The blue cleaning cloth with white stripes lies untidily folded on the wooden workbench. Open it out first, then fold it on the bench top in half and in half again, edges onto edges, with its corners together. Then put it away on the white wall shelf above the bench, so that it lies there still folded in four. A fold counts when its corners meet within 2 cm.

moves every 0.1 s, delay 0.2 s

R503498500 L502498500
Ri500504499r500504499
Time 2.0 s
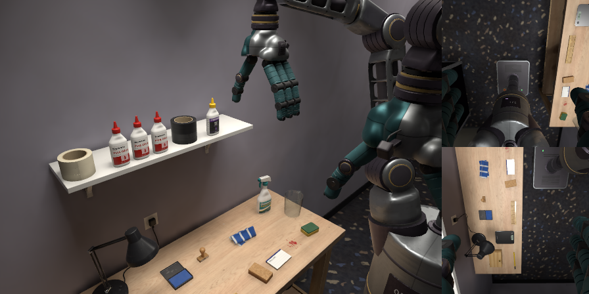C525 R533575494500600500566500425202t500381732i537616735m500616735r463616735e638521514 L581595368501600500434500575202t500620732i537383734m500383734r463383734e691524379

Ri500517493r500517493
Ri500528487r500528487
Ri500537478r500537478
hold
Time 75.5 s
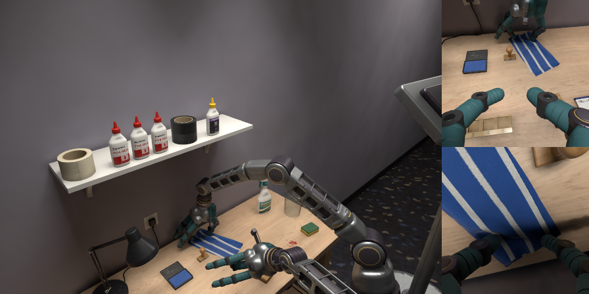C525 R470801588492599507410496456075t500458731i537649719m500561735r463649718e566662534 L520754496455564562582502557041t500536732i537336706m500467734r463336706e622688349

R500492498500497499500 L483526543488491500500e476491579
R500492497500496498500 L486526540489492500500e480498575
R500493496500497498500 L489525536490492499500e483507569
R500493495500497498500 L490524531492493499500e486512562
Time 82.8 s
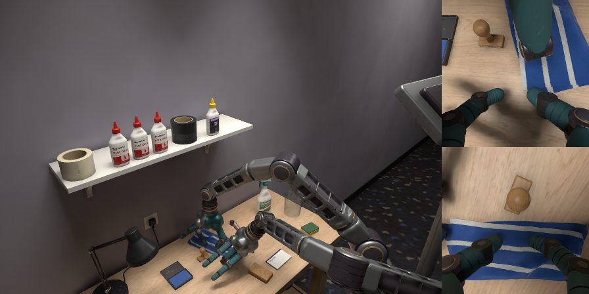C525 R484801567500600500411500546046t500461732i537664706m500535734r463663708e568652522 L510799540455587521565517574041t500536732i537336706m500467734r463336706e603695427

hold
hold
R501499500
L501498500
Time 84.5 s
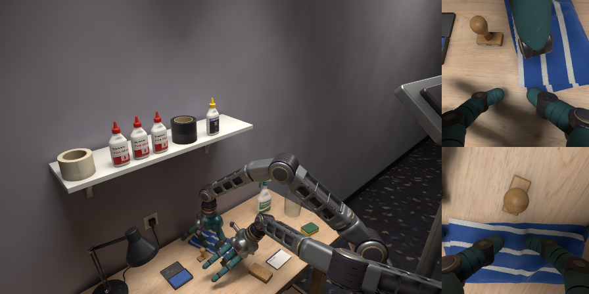C525 R483802567500600500411500546033t500465731i537656713m500527733r463651718e567654522 L510801540455587521565516574041t500536732i537336706m500467734r463336706e603696427

R499498501t500505499i500489507m500496499r500496502 Lt500501500
R498498501t500500502i500515488m500502503r500519484
R498498502t500500502m500502503r500521483
Rt500501502m500501503 Lt500501501
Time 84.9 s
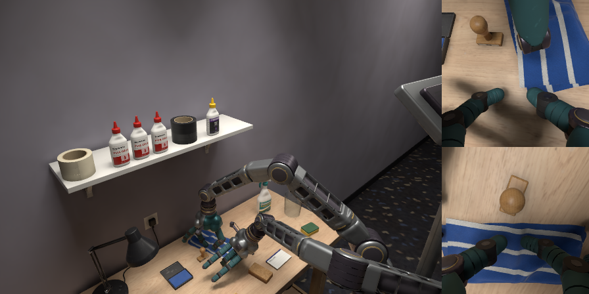C525 R482802568500600500411500546022t500471730i537644722m500522731r463643724e566654523 L510801540455587521565516574041t500536732i537336706m500467734r463336706e603696427

Rt500503501m500497501
Rt500504500m500496500 L502500500
Rt500505500m500495500
R501498500t500505500m500495500 L501498500500500500500
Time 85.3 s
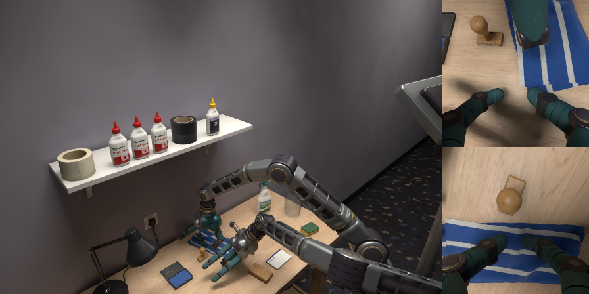C525 R481802568500600500411500546023t500471732i537663707m500523735r463664707e565655523 L510801539455587521565516574041t500536732i537336706m500467734r463336706e603696427

Rt500505500m500495500
Rt500505500m500495500
Rt500505500m500495500 Lt500501500
Rt500505500m500495500
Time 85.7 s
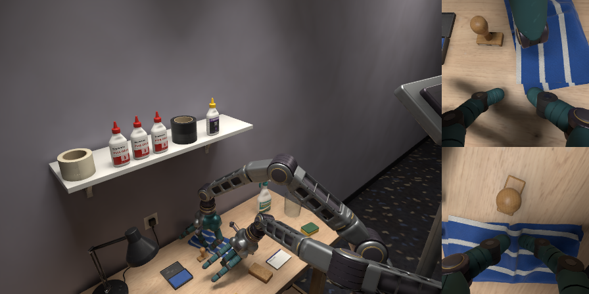C525 R481802568500600500411500546012t500477732i537664707m500517735r463664707e565655523 L509801540455587521565516574041t500536732i537336706m500467734r463336706e603696427

Rt500505500m500495500
Rt500505500m500494500
Rt500505500m500494500
Rt500505500m500494500
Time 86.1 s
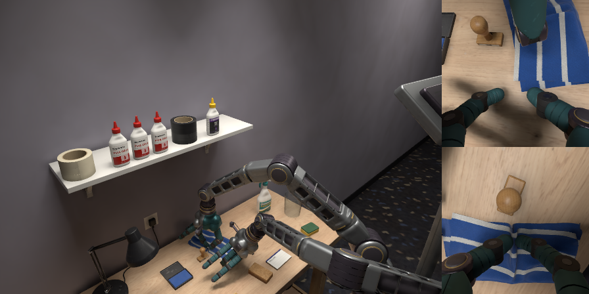C525 R481802568500600500411500546001t500482732i537664707m500512735r463664707e566655523 L509801540455587521565516574041t500536732i537336706m500467734r463336706e603696427

Rt500502499m500497498
Rt500506498i500498502m500491497r500497502
Rt500509496i500491507m500487494r500490508 Lt500500499
Rt500510496i500490508m500485494r500490508
Ri500490508r500490508
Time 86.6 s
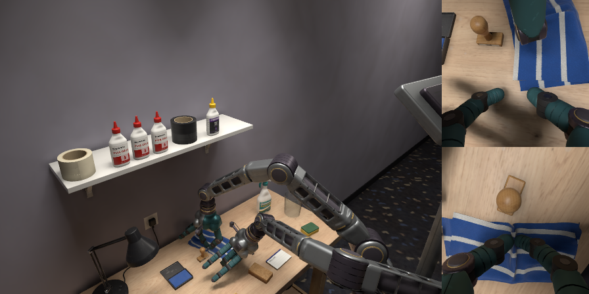C525 R481802568500600500411500546000t500483733i537664707m500511736r463663707e566655523 L509801540455587521565516574041t500537732i537336706m500467734r463336706e603696427

Ri500490507r500490507
Ri500490507r500490507
Ri500489507r500489507
Ri500489507r500489507 Lt500500501
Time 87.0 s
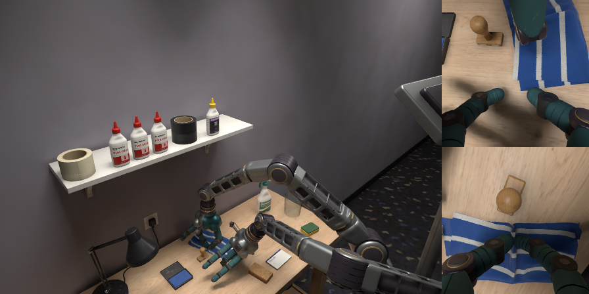C525 R481802568500600500411500546000t500483733i537652717m500510736r463651717e566655523 L509801540455587521565516574041t500536731i537336706m500467734r463336706e603696427

Ri500489506r500489506
Ri500489506r500489506
Ri500489506r500489506
Ri500489505r500490505
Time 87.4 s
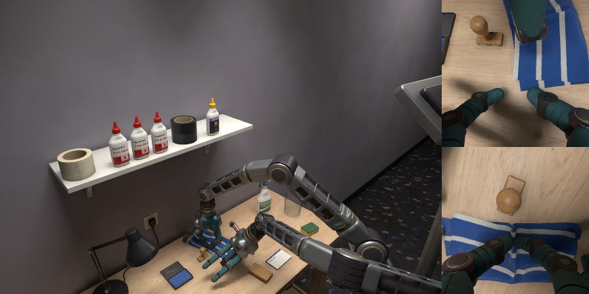C525 R481802568500600500411500546000t500483733i537638725m500510736r463638725e566655523 L509801540455587521565516574041t500537732i537336706m500467734r463336706e603696427

hold
Rr500496502
hold
hold
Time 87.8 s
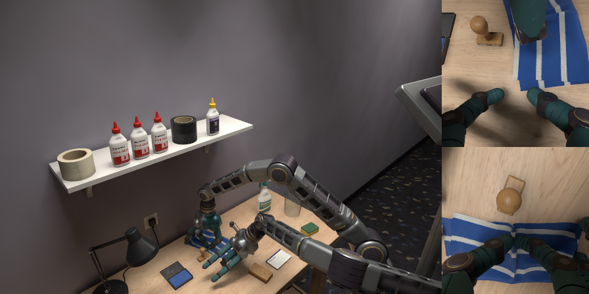C525 R481802568500600500411500546000t500483733i537625731m500510736r463626731e566655523 L509801540455587521565516574041t500536732i537336706m500467734r463336706e603696427

hold
Lt500500499
R502491500 L502492498
R503478501 L503480496
R505465502 L505469493
R506461501 L506466491
R508459502 L506469488502504501500t500500501e501491478
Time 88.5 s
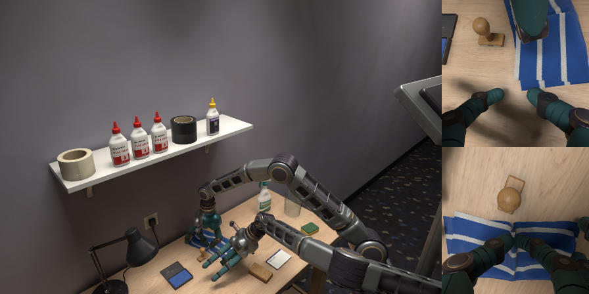C525 R481799568500600500411500546000t500483733i537624732m500510736r463625732e567653523 L509798539454587521565516574041t500536731i537336706m500467734r463336706e603694426

R512457503500498499500 L507472484507510502500e498496453
R516452503500497499500 L507473477511515504500e498501432
R519448502499496499500 L509472474514518504500
R522447503499496499500 L510473473515519504500
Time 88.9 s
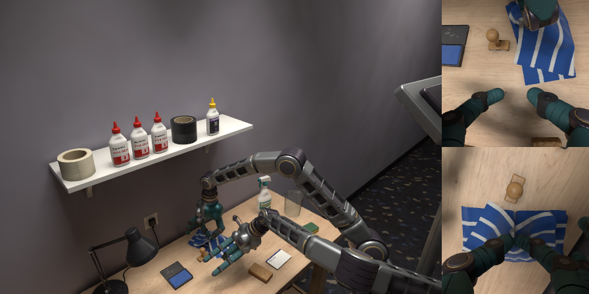C525 R484783569500600500410500544000t500483733i537624732m500510736r463625732e574645521 L512786534454584527569515570041t500537732i537336706m500467734r463336706e605687414

R522449504499496500500 L509475474516519504500
R523450503499496499500 L509475475516519504500e503550429
R526451502500496499500 L509475476515519503500e504565436
R531454500500495499500 L508475480516519503500
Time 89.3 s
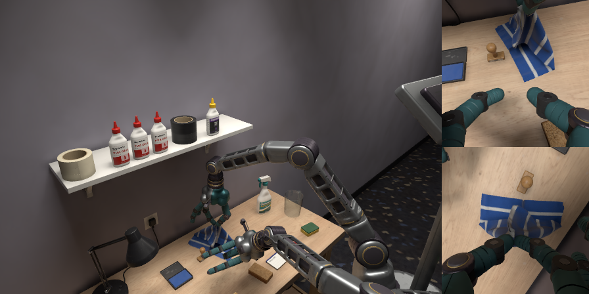C525 R492761571499600500408499539000t500483733i537624732m500510736r463625732e587635521 L516775525458573554584510553041t500536732i537336706m500467734r463336706e607691382

R537458498499494499500 L508477486517519501500
R541462497499493498500 L507479491517519499500
R542463496499493498500 L506481495517519498500
R542464495499493498500 L506483498517519497500e496576519
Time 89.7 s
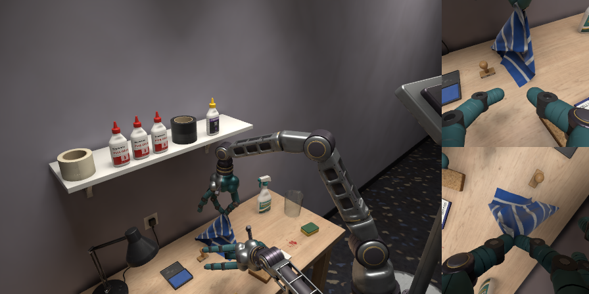C525 R504743571498600500405498532000t500483733i537624732m500510736r463625732e602625520 L520764517472557577595506530041t500536732i537336706m500467734r463336706e609716360

R542463495499493498500 L507484500517518497500e494560528
R543464495499493498500 L508484502517518497500e492538533
R544464496499493498500 L507482503517518497500e490517536
R544465494499491498500 L507482503517518497500e486503542
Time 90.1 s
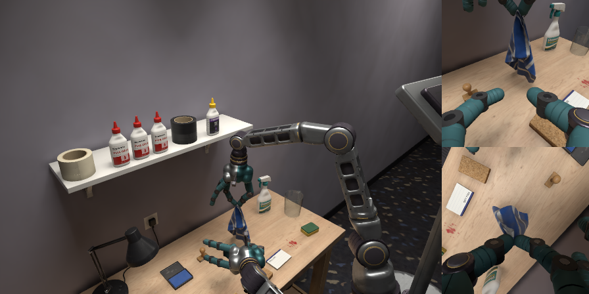C525 R521728569498600500402498522000t500483733i537624732m500510736r463625732e622617519 L523756516497539592600500503041t500536732i537336706m500467734r463336706e608744364

R543466491499487497500 L508482504517518497500e485496549
R534474490499488497500 L507485503513514498500e488494544
R518486495 L504492503e493496526
L501497501502501500500e498499509
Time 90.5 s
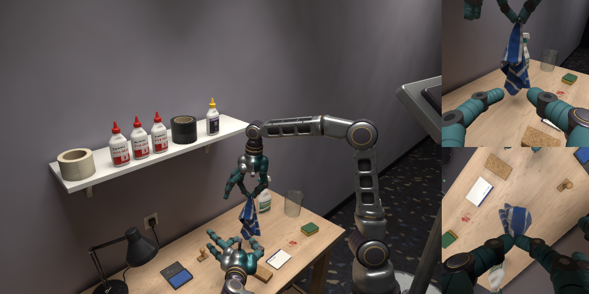C525 R538714566498600501400498507000t500483733i537624732m500510736r463625732e642613518 L526748517524516596597499476041t500536732i537336706m500467734r463336706e603747380

R500499500499500497500
hold
hold
L503497500
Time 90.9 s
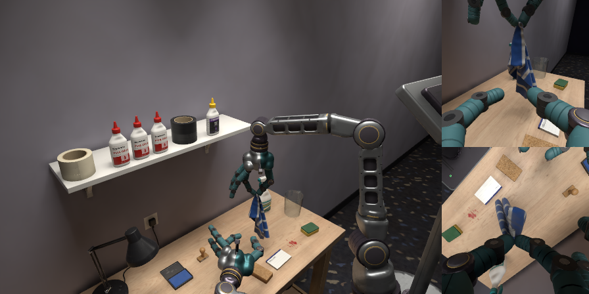C525 R543711565499600500400499502000t500483733i537624732m500510736r463625732e645613518 L527747517530510595595500470041t500536732i537336706m500467734r463336706e601746385

R502498499
R502498499
hold
hold
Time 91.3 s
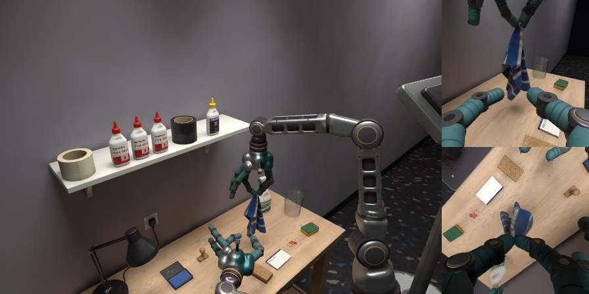C525 R543711565501600500400501502000t500483733i537624732m500510736r463625732e644613518 L527746517529510595596500470041t500536732i537336706m500467734r463336706e601746385

hold
hold
hold
hold
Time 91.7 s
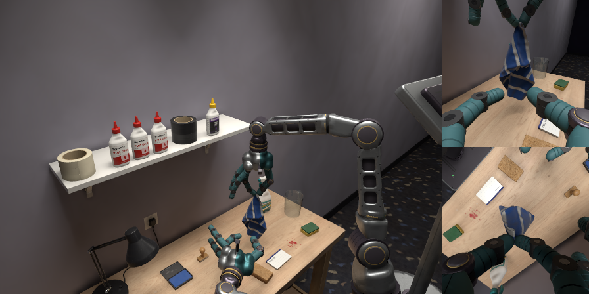C525 R543711565501600500400501502000t500483733i537624732m500510736r463625732e644613518 L527746517529510595596500470041t500536732i537336706m500467734r463336706e601746385

hold
hold
hold
hold
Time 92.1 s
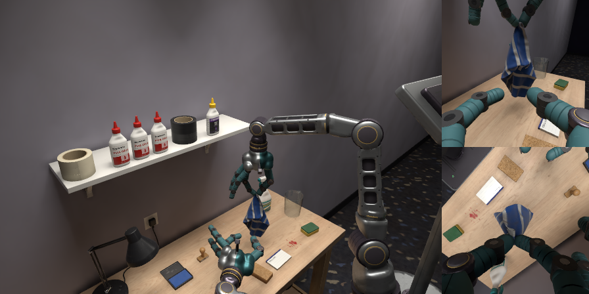C525 R543711565501600500400501502000t500483733i537624732m500510736r463625732e644613518 L527746517529510595596500470041t500536732i537336706m500467734r463336706e601746385

hold
hold
hold
hold
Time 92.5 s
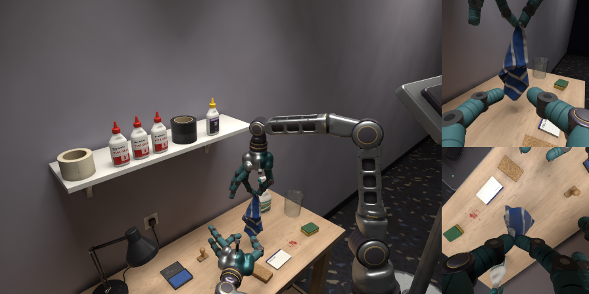C525 R543711565501600500400501502000t500483733i537624732m500510736r463625732e644613518 L527746517529510595596500470041t500536732i537336706m500467734r463336706e601746385

hold
hold
hold
hold
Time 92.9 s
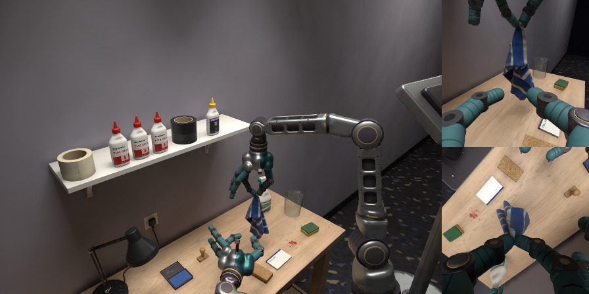C525 R543711565501600500400501502000t500483733i537624732m500510736r463625732e644613518 L527746517529510595596500470041t500536732i537336706m500467734r463336706e601746385

hold
hold
hold
hold
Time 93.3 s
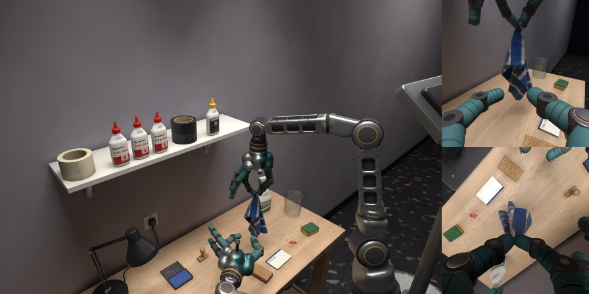C525 R543711565501600500400501502000t500483733i537624732m500510736r463625732e644613518 L527746517529510595596500470041t500536732i537336706m500467734r463336706e601746385

hold
hold
hold
hold
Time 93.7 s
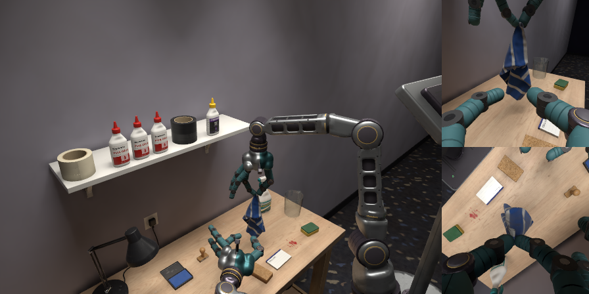C525 R543711565501600500400501502000t500483733i537624732m500510736r463625732e644613518 L527746517529510595596500470041t500536732i537336706m500467734r463336706e601746385

hold
hold
hold
hold
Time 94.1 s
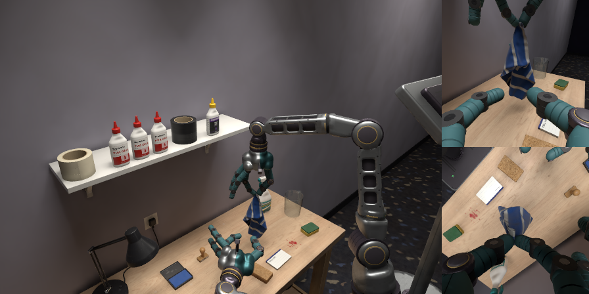C525 R543711565501600500400501502000t500483733i537624732m500510736r463625732e644613518 L527746517529510595596500470041t500536732i537336706m500467734r463336706e601746385

hold
hold
hold
hold
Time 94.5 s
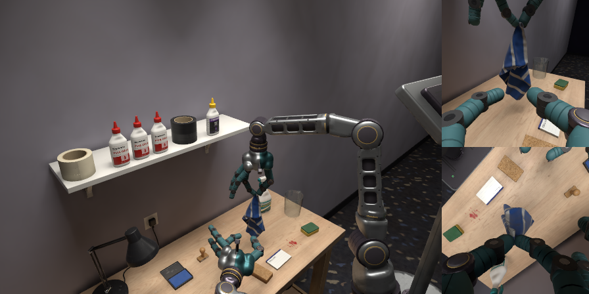C525 R543711565501600500400501502000t500483733i537624732m500510736r463625732e644613518 L527746517529510595596500470041t500536732i537336706m500467734r463336706e601746385

hold
hold
hold
hold
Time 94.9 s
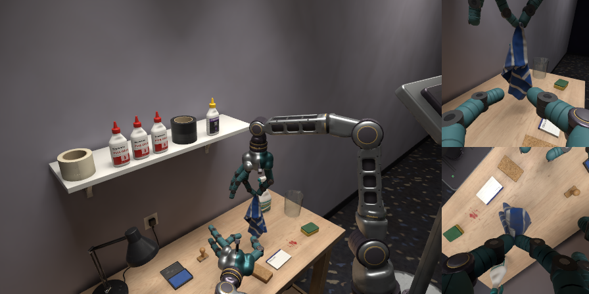C525 R543711565501600500400501502000t500483733i537624732m500510736r463625732e644613518 L527746517529510595596500470041t500536732i537336706m500467734r463336706e601746385

hold
hold
hold
hold
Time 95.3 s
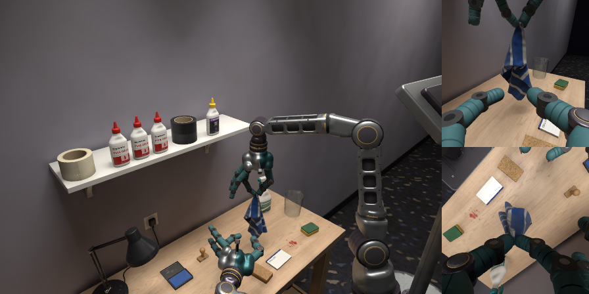C525 R543711565501600500400501502000t500483733i537624732m500510736r463625732e644613518 L527746517529510595596500470041t500536732i537336706m500467734r463336706e601746385

hold
hold
hold
hold
